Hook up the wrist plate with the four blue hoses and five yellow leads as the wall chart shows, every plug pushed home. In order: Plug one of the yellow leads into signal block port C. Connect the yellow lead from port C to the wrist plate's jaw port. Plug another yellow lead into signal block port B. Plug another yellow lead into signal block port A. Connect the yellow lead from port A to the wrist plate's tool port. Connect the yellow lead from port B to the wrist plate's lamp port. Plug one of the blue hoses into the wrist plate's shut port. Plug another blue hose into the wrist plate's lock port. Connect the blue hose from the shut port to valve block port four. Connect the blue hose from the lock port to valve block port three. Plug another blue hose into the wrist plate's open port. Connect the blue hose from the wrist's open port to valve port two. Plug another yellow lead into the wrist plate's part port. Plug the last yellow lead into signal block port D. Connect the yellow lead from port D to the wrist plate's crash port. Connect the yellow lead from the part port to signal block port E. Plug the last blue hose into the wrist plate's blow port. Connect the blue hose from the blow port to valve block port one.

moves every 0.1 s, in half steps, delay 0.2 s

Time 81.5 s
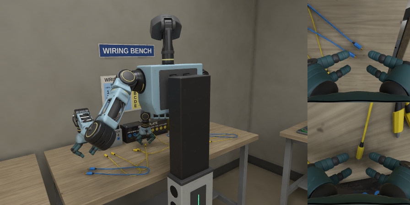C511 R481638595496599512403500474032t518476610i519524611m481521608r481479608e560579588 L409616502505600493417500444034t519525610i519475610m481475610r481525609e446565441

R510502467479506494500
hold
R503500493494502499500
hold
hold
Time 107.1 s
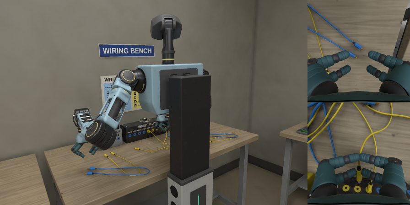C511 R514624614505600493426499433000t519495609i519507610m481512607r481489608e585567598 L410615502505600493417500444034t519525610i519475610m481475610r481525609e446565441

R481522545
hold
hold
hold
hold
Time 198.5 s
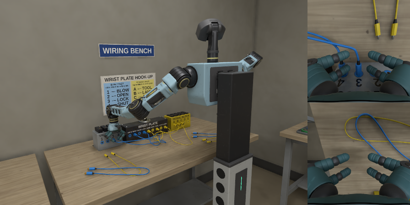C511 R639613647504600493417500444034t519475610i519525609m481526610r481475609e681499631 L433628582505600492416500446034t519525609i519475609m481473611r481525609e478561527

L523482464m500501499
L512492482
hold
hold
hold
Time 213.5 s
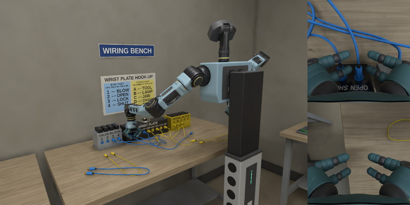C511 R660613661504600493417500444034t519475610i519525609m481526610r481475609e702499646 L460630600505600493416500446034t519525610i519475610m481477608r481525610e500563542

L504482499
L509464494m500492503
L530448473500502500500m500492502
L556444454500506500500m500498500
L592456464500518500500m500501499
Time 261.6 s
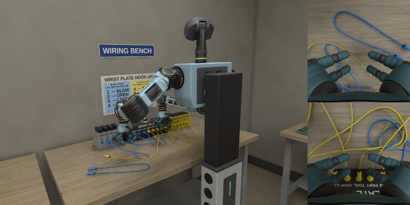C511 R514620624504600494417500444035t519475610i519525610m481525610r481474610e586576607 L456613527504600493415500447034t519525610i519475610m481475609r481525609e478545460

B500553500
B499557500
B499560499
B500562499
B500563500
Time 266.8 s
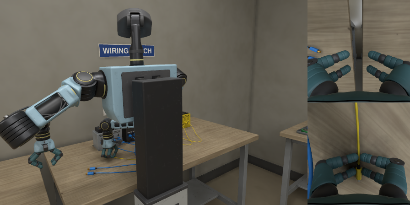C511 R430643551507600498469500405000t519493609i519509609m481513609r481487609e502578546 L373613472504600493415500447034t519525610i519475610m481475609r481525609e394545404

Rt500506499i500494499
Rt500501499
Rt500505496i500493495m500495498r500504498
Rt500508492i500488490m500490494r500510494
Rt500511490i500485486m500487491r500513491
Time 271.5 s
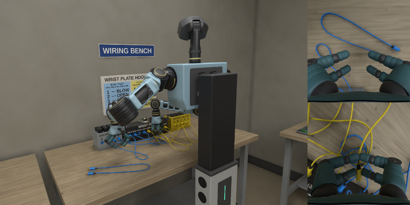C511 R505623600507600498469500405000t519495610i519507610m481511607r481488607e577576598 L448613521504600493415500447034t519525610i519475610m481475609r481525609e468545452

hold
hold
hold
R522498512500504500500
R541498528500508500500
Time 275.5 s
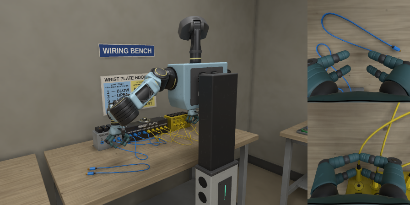C511 R582631677506599491418500443000t519495610i519507610m481511607r481488607e619566618 L448613521504600493415500447034t519525610i519475610m481475609r481525609e468545452

R489496516
R489498516
R486498518
R486498518
R486498518
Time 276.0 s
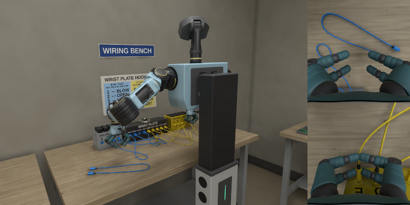C511 R579631680506599491417500444000t519495610i519507610m481511607r481488607e615565620 L448612521504600493415500447034t519525610i519475610m481475609r481525609e468545453

hold
hold
R497498504
R501498496
R501500496
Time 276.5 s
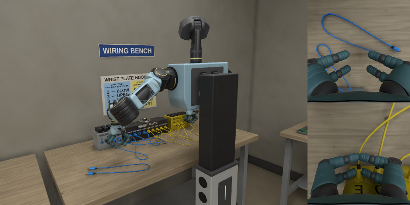C511 R579631682506599491417500444000t519495610i519507610m481511607r481488607e612564621 L449612520504600494415500447034t519525610i519475610m481475609r481525609e468545453

R501500496
hold
hold
hold
Rt500507493i500488489m500491494r500509493 L489504496500486500500e512520502
R500496498t500497497i500500495m500500498r500501498 L475510493500468500500e521536506
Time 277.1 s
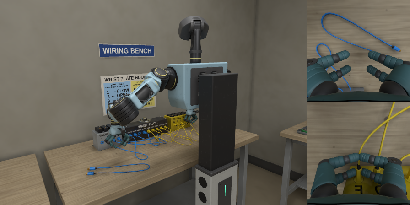C511 R579631681506599492417500444000t519495610i519507610m481511607r481488607e613564621 L448613521504600493415500447034t519525610i519475610m481475609r481525609e468545453

R500482498t500488499i500513499m500510502r500490502 L455518489500444500500e522544510
R503466493t500484500i500518500m500514502r500487502 L440524485500424500500
R517448473502498500500t500483502i500517502m500514502r500486502 L426530484500408502500
R537442444502500502500m500508501r500492501 L418532482500400502500
R559446411504500503500r500497500e613510442 L414534484500396502500
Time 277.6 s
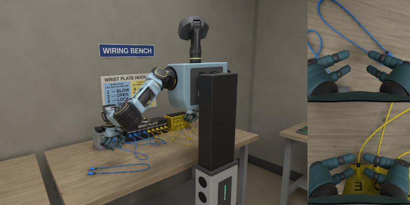C511 R579628681506599492417500444020t519482609i519519609m481521609r481479609e614564621 L441615520507600495435500424034t519525610i519475610m481475609r481525609e471551454

R575456384e628502424 L411538485500396502500
R582466367e633488411 L417556486500404502500
R584470359e630470406 L425574488500418502500
R582474355e621460401 L449586492500444502500
R582474355e608456392 L471582494
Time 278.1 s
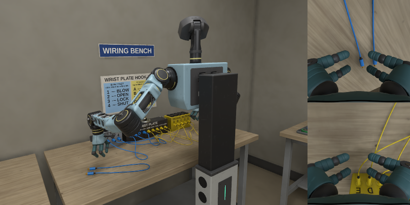C511 R591619662505600495417501444035t519475610i519525610m481525609r481475609e636565609 L424624517509600500499500400034t519525610i519475610m481475609r481525609e471559460

R579476362e589460385 L488558498499488504500
R575478374e567468380
R562480396
R550484420
R532490449
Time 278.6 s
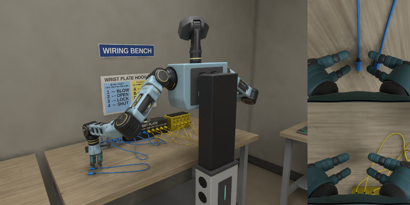C511 R605614638504600495417500444035t519475610i519525610m481525609r481475609e657557587 L418636516509600501518500402034t519525610i519475610m481475609r481525609e470564466

hold
hold
hold
hold
L502500498
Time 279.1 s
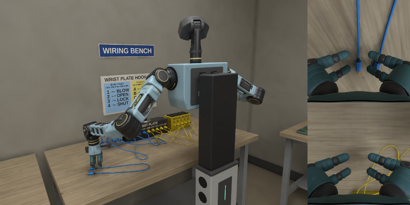C511 R611612627505600494417500444035t519475610i519525610m481525609r481475609e661555575 L418637516508600501518500402034t519525610i519475610m481475609r481525609e470564466

L500510498t500495500i500504500m500505500r500495500
L498526500502504500500
L496536499
L498536500t500495500i500506500m500505500r500495500
L498526500500502500500t500495500m500505500r500495500
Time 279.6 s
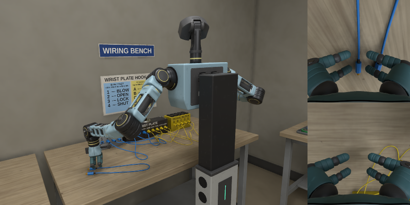C511 R611612627505600493417500444035t519475610i519525610m481525609r481475609e661555575 L418638516508600501517500402029t519522610i519477610m481478609r481522609e470565467

L500516498t500495500i500506500m500505500r500495500
Lt500495500i500506500m500505500r500495500
Lt500495499i500506499m500505500r500495500
Lt500495500i500506500m500504501r500496501
Lt500495500i500505500m500499501r500501501
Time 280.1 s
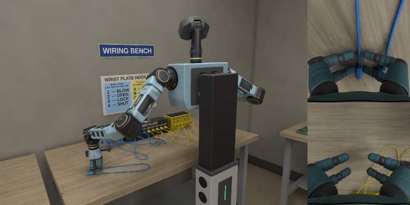C511 R611613627505600493417500444035t519475610i519525610m481525609r481475609e661555575 L418643516507600501515500401013t519514609i519485610m481485608r481515608e470566468

Lt500495500i500505500
Lt500495500i500505500
Lt500495500i500505500
Lt500494499i500506499
Lt500497498i500504497m500502500r500498500
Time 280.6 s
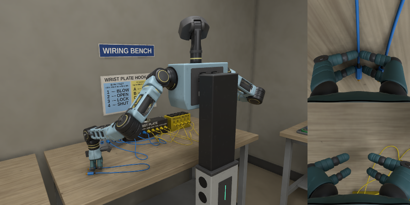C511 R611613627505600493417500444035t519475610i519525610m481525609r481475609e661555575 L418643516507600501515500401000t519508610i519491610m481486608r481514608e470566468

Lt500494495i500509493m500508497r500493497
Lt500491492i500514489m500512493r500488493
Lt500490491i500515487m500513491r500487491
Lm500512492r500488492
Lt500491492i500514488
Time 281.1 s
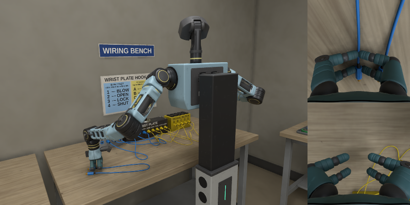C511 R611613627505600493417500444035t519475610i519525610m481525609r481475609e661555575 L418643516507600501515500401000t519506610i519492610m481487608r481513608e470566468

L500500500
L500482500
L502456500
L509418508500504500500
L521394520500510500500
L546398547500522498500
L571420577500532498500
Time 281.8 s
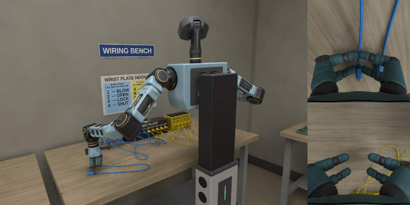C511 R611612627505600493417500444035t519475610i519525610m481525609r481475609e661555575 L418639516508600501515500401000t519506609i519493610m481487608r481512608e470564467

L589450598500542498500
L599474610500546498500
L602490615500548498500
L604496615500548498500
L604496617502548498500e482538576
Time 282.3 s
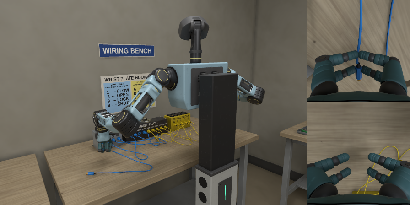C511 R611612627505600493417501444035t519475610i519525610m481525609r481475609e661555575 L431623531508600500494500400000t519506609i519493610m481487608r481512608e467562466

L602496617502550498500e490544588
L602496617502550498500
L602496619502550498500
L602498619502548498500
L602496619502548498500
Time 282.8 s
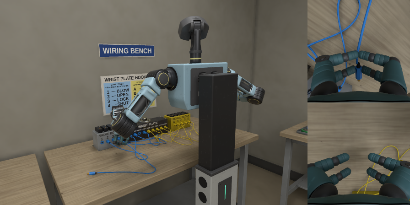C511 R611612627505600493417501444035t519475610i519525610m481525609r481475609e661555575 L451623554507600496462500408000t519506609i519493610m481487608r481512608e463569481

L600496617500548498500
L598496616500550500500
L596500618502550500500
L590506619502548500500
L566524616502540498500
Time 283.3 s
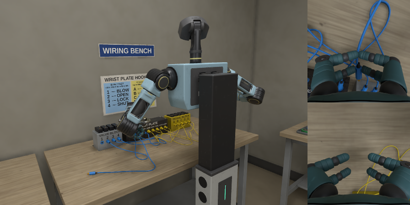C511 R611613627505600493417501444035t519475610i519525610m481525609r481475609e661555575 L470623578507600494433500425000t519506609i519493610m481487608r481512608e465576505

L536540609502530500500
L505542591
L485534570
L480520543
hold
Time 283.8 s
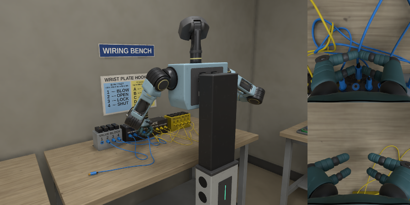C511 R611613627505600493417500444035t519475610i519525610m481525609r481475609e661555575 L482628601505599491416499445000t519506609i519493610m481487608r481512608e472575529

hold
hold
L498500498502500500500
hold
L496500501
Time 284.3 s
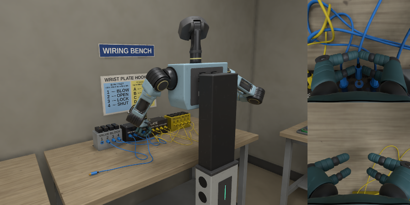C511 R611613627505600493417500444035t519475610i519525610m481525609r481475609e661555575 L480630606505600492416500446000t519506609i519493610m481487608r481512608e473573534

L490502508500502498500
L485502513
L485500515
L485500515
L487500516
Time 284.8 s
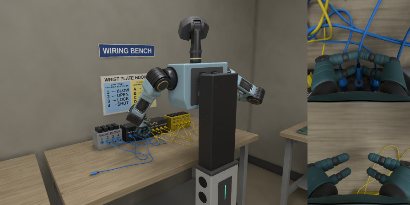C511 R611613627505600493417500444035t519475610i519525610m481525609r481475609e661555575 L478631608505600492415500447000t519506609i519493609m481487608r481512608e473572535

L487498516
L486498518
L484500517
L484500517
L484500517
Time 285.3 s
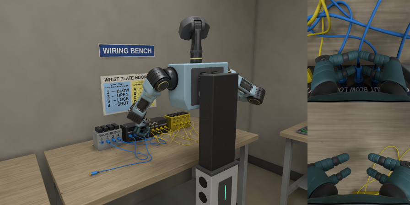C511 R611613627505600493417500444035t519475610i519525610m481525609r481475609e661555575 L476631611505600492415501447000t519506609i519493609m481487608r481512608e473570539

hold
L493500507
L498500498
L501500494
hold
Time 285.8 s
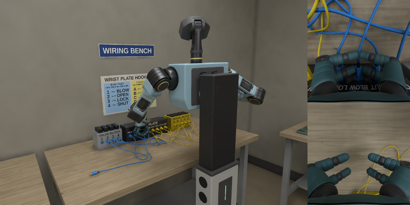C511 R612612627505600493417500444035t519475610i519525610m481525609r481475609e661555575 L476631612505600493415500447000t519506609i519493609m481487608r481512608e473570540

hold
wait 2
Li500513489
Lt500498496i500506493m500507495r500494495
Lt500510500i500493499m500496500r500505500
Lt500517501i500483501m500489502r500512502
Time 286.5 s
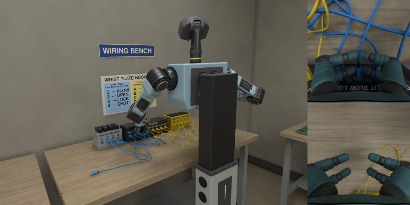C511 R611613627505600493417500444035t519475610i519525610m481525609r481475609e661555575 L476631612505600493415501447000t519506609i519493609m481487608r481512608e473570539

Lt500519501i500481501m500487502r500513502
Lt500512501i500486501m500487502r500513503
Lt500505500i500494500m500489501r500511502
Lm500491501r500509502
L499500496r500509502
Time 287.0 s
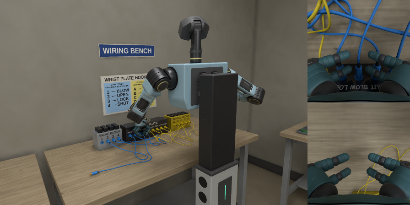C511 R611613627505600493417500444035t519475610i519525610m481525609r481475609e661555575 L476631612505600493415501447034t519525610i519475610m481477609r481522608e473570539

L499484496
L502466490m500492502r500508502
L515450464500498500500r500508502
L527442434502494500500m500498501r500503501
L513454397502480500500m500500499r500500499
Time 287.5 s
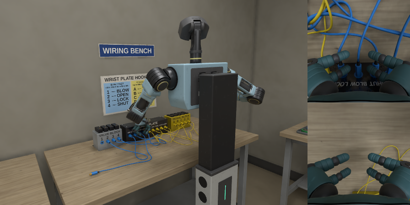C511 R611613628505600493417500444035t519475610i519525610m481525609r481475609e661555575 L476628611505600493415500447034t519525610i519475610m481474610r481526610e472570539

L489472374500466500500r500499499
L460490364498454500500e479526372
L442500367498446500500
L431504369498442500500
L426506372498442500500
